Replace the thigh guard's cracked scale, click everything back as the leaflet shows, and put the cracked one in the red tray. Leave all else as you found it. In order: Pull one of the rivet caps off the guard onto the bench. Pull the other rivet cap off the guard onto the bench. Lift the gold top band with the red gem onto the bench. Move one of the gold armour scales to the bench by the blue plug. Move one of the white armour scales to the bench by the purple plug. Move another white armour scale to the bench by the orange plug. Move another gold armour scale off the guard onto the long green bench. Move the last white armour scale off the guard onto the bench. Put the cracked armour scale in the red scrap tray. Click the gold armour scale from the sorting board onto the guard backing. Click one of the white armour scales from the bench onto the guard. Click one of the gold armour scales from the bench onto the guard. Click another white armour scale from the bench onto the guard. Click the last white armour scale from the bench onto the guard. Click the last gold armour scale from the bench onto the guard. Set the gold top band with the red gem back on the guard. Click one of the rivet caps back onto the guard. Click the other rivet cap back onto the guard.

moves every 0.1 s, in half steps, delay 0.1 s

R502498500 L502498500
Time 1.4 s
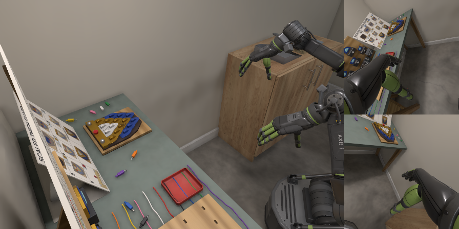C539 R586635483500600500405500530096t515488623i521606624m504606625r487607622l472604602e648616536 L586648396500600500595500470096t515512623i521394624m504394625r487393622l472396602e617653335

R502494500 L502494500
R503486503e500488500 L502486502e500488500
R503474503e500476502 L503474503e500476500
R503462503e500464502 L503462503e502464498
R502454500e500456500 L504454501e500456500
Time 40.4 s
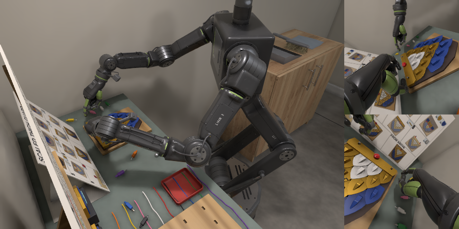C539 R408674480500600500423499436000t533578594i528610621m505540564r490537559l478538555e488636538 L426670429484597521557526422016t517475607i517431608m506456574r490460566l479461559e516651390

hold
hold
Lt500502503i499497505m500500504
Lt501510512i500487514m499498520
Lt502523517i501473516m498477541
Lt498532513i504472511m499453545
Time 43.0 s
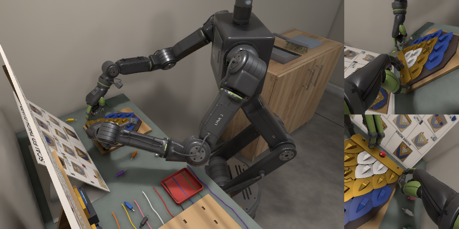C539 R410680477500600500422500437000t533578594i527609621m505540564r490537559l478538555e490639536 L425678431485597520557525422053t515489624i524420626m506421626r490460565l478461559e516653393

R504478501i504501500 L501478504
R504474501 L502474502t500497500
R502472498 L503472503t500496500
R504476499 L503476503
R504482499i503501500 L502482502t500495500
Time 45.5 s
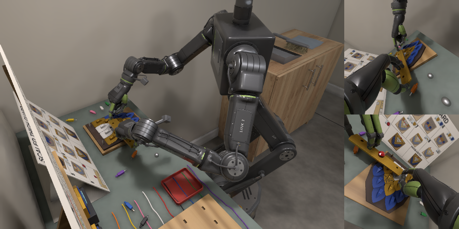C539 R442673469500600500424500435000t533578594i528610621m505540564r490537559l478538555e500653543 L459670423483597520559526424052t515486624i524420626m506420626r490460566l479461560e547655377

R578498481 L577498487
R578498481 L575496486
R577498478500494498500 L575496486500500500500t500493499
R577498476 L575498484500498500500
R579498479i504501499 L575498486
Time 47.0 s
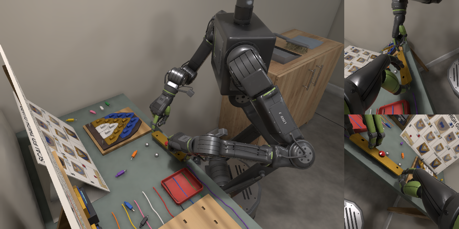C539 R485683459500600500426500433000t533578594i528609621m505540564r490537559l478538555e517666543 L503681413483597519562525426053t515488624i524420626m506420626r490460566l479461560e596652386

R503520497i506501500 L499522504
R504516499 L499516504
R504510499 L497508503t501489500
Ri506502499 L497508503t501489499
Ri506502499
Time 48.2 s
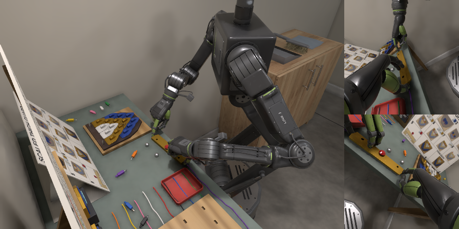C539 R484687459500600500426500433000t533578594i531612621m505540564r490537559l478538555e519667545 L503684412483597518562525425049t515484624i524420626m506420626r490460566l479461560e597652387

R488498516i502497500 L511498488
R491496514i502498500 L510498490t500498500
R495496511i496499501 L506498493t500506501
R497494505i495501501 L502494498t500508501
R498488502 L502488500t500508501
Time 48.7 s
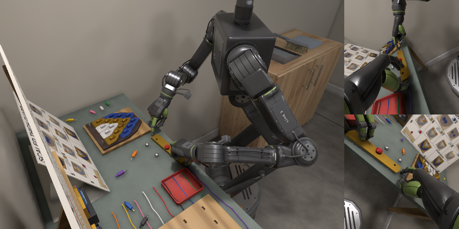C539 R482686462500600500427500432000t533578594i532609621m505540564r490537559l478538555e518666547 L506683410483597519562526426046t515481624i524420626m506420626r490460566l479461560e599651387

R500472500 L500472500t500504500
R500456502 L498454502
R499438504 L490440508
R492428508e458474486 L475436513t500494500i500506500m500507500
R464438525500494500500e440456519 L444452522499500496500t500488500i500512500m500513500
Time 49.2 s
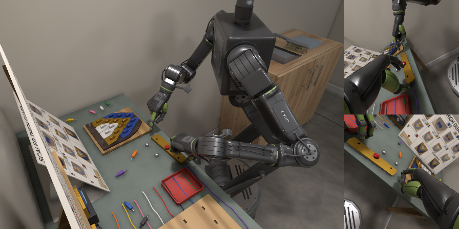C539 R482675462500600500427500432000t533578594i529610622m505540564r490537559l478538555e512663544 L504672410483597519562526426051t515486625i524420626m506420626r490460566l479461560e595649382

R437462543500488500500e447454545 L417476533498502491500t500488500i500512500m500513500
R420484554500486500500e467464554 L404490536496504491500t500488500i500512500m500511500
R415498557500486500500 L402494535496502491500t500496500i500506500
R417500559500486500500 L404494536496502491500t500496500i500504500e373492473
R422500556498486500500 L405496538497502493500t500497499i500503499m500503499e373506500
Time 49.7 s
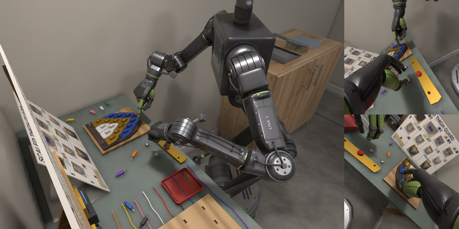C539 R463668474500600500435500424000t533578594i529610622m505540564r490537559l478538555e503653558 L481668418491598516562518424021t515472625i524436626m506436626r490460566l479461560e562646367

R432506546498488500500 L403496538497502493500t500492498i500505499m500504498r500500498l500500498e377514519
R447514537500490500500 L401498537497502493500t500499500i500500499m501500500r499500500l501500500
R468522524 L401498539497502493500i500499500r500500501
R485528513 L405498540497504493500m500498501r500500501l500500501
R497518505 L407498541497504493500i500499501
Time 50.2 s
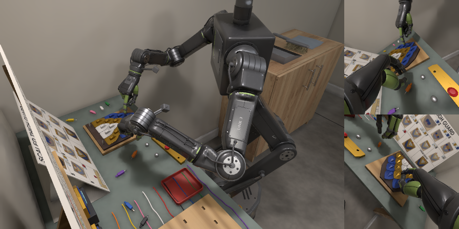C539 R448673484500600500442500419000t533578594i529610622m505540564r490537559l478538555e502650562 L452667429501599514561510422017t515469624i524438625m507437626r490460566l479461560e529648376

L409500539497502495500
L421504533495502495500
L439508527497502495500
L463520518
L486528509
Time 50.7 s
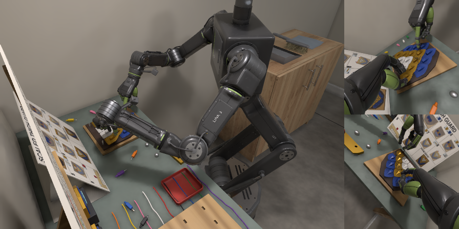C539 R448674484500600500442500419000t533578594i529610622m505540564r490537559l478538555e502650562 L434669436507599512560505420017t515469625i524437626m506437626r490460566l478461560e510645389

R504498501 L499520504
L502506502
L502500502
hold
hold
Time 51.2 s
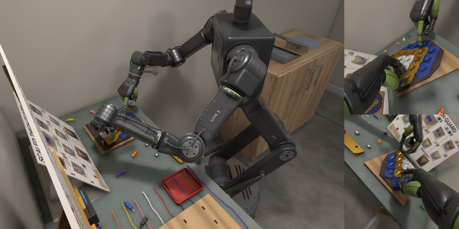C539 R448674484500600500442500419000t533578594i529610622m505540564r490537559l478538555e502651563 L433673436506599511560505420017t515469625i524437626m506437626r490460566l478461560e511646390

hold
R502504502
R499514504500498500500
R499520504
R500518502
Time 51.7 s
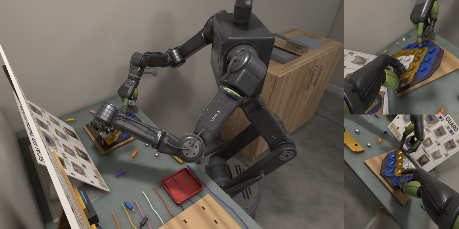C539 R448677485500600500442500418000t533578594i529610622m505540564r490537559l478538555e503651563 L433673436506599511560505420017t515469625i524437626m506437626r490460566l478461560e511646390

R502512500
R502510500
R502510502
R502510502
R502510502
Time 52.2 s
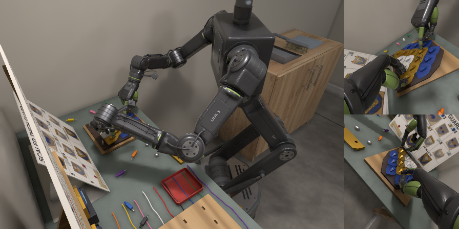C539 R448680484500600499443499418000t533578594i529611621m505540564r490537559l478538555e504652563 L433673436506599511560505420017t515469625i524437626m506437626r490460566l478461560e511646390

R502510502
Ri499499500
hold
hold
R503510503 L500508500
Ri499498501 L498518500498500500500
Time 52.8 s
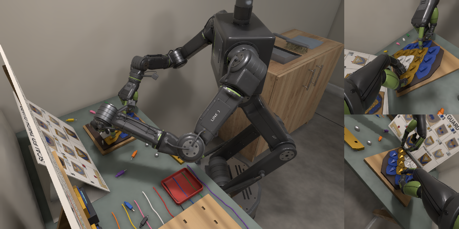C539 R448680484499600498443498418000t533578594i529611621m505540564r490537559l478538555e505653563 L433673437506599511560506420017t515469625i524437626m506437626r490460566l478461560e511646390

R502512502 L498522500
L498520500
R503512503505500497500 L500514500
hold
Lt499494500i500506500m500506500
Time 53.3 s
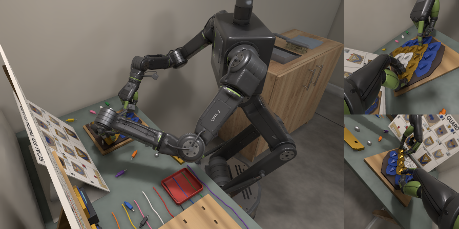C539 R448680484499600497443497418000t533578594i528611621m505540564r490537559l478538555e505653563 L432678436506599511560505420018t516469625i524437626m506437626r490460566l478461560e511647391

Ri500497501
Li500506500m500506500
R502512502 Lt500493499i500507499m500501499
Ri500497502 Lt500493499i500501499
Ri499496502 L502506500t500497499i499503499m500502499
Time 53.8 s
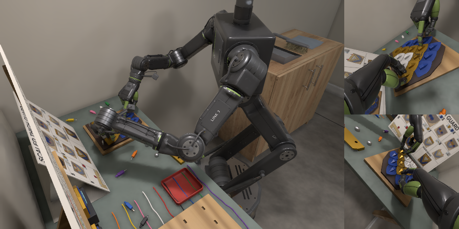C539 R447680484499600497443497418000t533578594i529611621m505540564r490537559l478538555e505653563 L432678436506599511560505420008t515465625i524443626m506442625r490460566l478461560e511647391

L502508502t501491497i498505498m500506498r500500499l500500499
L502506502t501485495i498510497m500509497r500500497l501500497
L502502502t502480493i498511496m500510496
L502500502t502481493r500500497
Lm499508496r500500497l501499498
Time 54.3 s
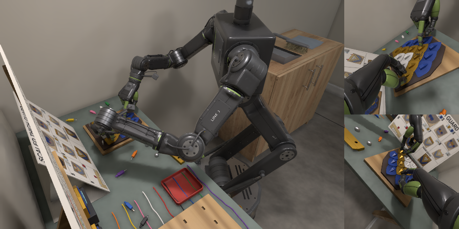C539 R447680484499600497443497418000t533578594i529610621m505540564r490537559l478538555e505653563 L432678436506599511560505420005t515464625i524444625m507444625r490460563l479461557e511647391

Ll501500498
Lr500500497l500500498
Lr500500497l500500498
Ri500497501 L502498502
L502494502r500499497l500499498
L502488502
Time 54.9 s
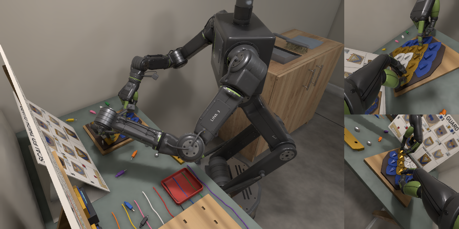C539 R447680484499600497443497418000t533578594i529610621m505540564r490537559l478538555e505653563 L432678436507599510560504420005t515464624i524444625m506444625r490460559l479460553e511647391

L502482502
L504464501r500499499l500499499
Ri499497502 L505456495
L517456471497500503500
L531464445494500509500m500508497r499499499l500499499
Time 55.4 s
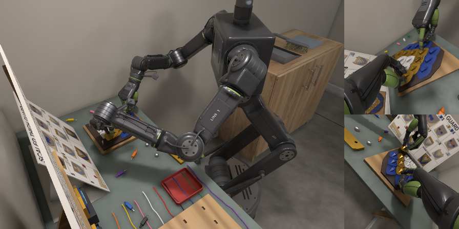C539 R447680484499600497443497418000t533578594i529611621m505540564r490537559l478538555e505653563 L434669434505599510560505420005t515464624i524444626m506444625r490459557l478459552e511645388

Ri499497501 L543478428491500512500
Ri499496501 L547492418491502512500
L547498416491502512500
L547498416489500514500
L547498416489500514500
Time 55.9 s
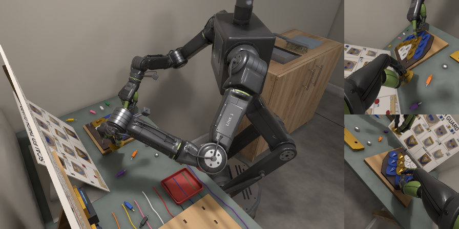C539 R447680484499600497443497418000t533578594i528610621m505540564r490537559l478538555e505653563 L447667410491600499559505420005t515464624i524444626m507443626r490458556l478458551e529643372

L547498416489500514500e578482456
L549500417489500514500
L551502417489500512500
L549506419489500512500
Ri500497501 L543512426489500514500
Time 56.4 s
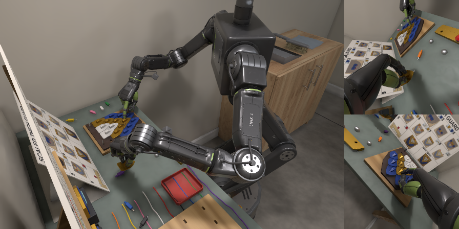C539 R448680484499600497443497418000t533578594i528610621m505540564r490537559l478538555e505653563 L458667388479597491559505419005t515464624i524444625m507443626r490458556l478458551e552636361

L533526446492500510500
L520538468
L508544481498500500500
R501514504i501496502 L504544493
L500540500
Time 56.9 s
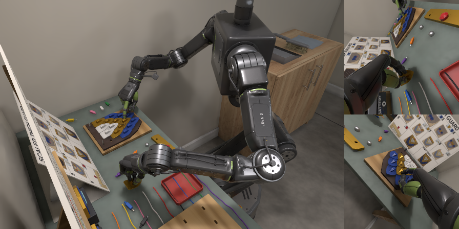C539 R447680484499600497443497418000t533578594i529610621m505540564r490537559l478538555e505653563 L463677379474596487558505419005t515464624i524444626m507443626r490458556l478458551e561638362

L500536502
L500520502
L500508502
hold
Ri499496502
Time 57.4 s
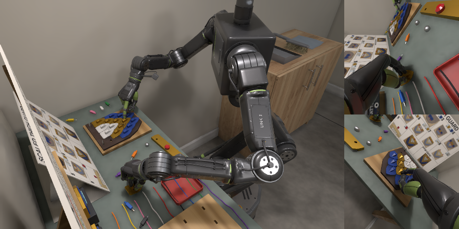C539 R447680484499600497443497418000t533578594i529610622m505540564r490537559l478538555e505653563 L463682379475596487558504419005t515464624i524444625m507443626r490458556l478458551e561640363

R503514503
Ri499496501
Ri500498501
Ri500497501
Ri500496501 Lt502486496i499507498m499507497r500499500
Ri500497501 Lt501495499i499502499m500502499
Ri500496501 L500498502t500501500i500499500m500499500r500501500
Ri500495502 Lt500503500i500497500m500497500r500501500
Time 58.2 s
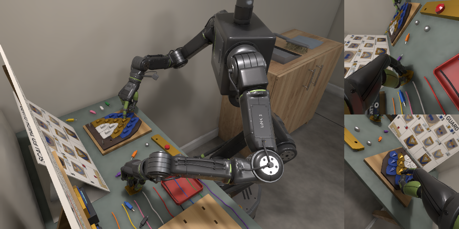C539 R448680484499600497443497418000t533578594i529611621m505540564r490537559l478538555e505653563 L463682379475596487558504419006t515465625i524444626m507443626r490457556l478458551e561640363

L500494502t500505500i500495500m500495500
L500476502t500506499i500493499m500493499r500500503l501502502
L499456504t500503500i500495500m500495500r500501504l500501503
L493440513i500498500m500498500r500501507l500501504
L482436525502500498500t500499500l500501503
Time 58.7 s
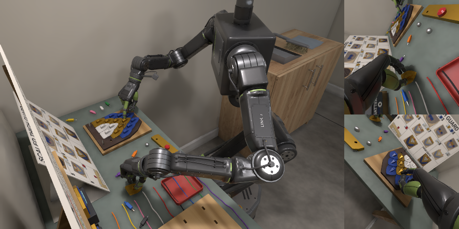C539 R447680484499600497443497418000t533578594i529610621m505540564r490537559l478538555e505653563 L463676379475596487558504419019t515471624i524436625m507436625r490459559l478459553e560637361

L468456552506500493500r500500503l501503504
Ri500495502 L457480574509500488500r500500502l501502503e430510511
L453492584509500488500r500500502l501500504e421526525
Ri500494502 L452496586509500488500r500500502l500500502
L450496585511500488500r500500502
